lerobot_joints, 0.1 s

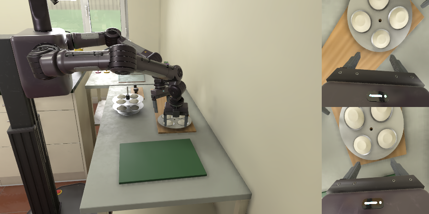R joints 99 29 -123 68 -55 22 64, 615 -199 904, 7 18 -98, 94 -35 0, 90. L joints 96 3 -120 59 -55 21 86, 609 -4 904, 7 -18 -98, -91 -40 0, 89. Torso joints 757. Base. Camera 237 -1154 1474, 27 87 -42, 96 -29 1
{"right_j1.pos": 98.7, "right_j2.pos": 29.2, "right_j3.pos": -122.6, "right_j4.pos": 68.4, "right_j5.pos": -55.5, "right_j6.pos": 21.9, "right_j7.pos": 64.5, "right_grip.pos": 82, "left_j1.pos": 95.9, "left_j2.pos": 3.4, "left_j3.pos": -119.9, "left_j4.pos": 58.6, "left_j5.pos": -55.1, "left_j6.pos": 21.3, "left_j7.pos": 85.8, "left_grip.pos": 81, "t1.pos": 757.0, "forward.pos": 0.0, "left.pos": 0.0, "turn_left.pos": 0.0}

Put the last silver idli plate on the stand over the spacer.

{"right_j1.pos": 98.4, "right_j2.pos": 29.2, "right_j3.pos": -122.6, "right_j4.pos": 68.2, "right_j5.pos": -55.3, "right_j6.pos": 21.8, "right_j7.pos": 64.4, "right_grip.pos": 82, "left_j1.pos": 95.5, "left_j2.pos": 3.3, "left_j3.pos": -120.0, "left_j4.pos": 58.4, "left_j5.pos": -54.9, "left_j6.pos": 21.1, "left_j7.pos": 85.8, "left_grip.pos": 81, "t1.pos": 756.9, "forward.pos": 0.0, "left.pos": 0.0, "turn_left.pos": 0.0}
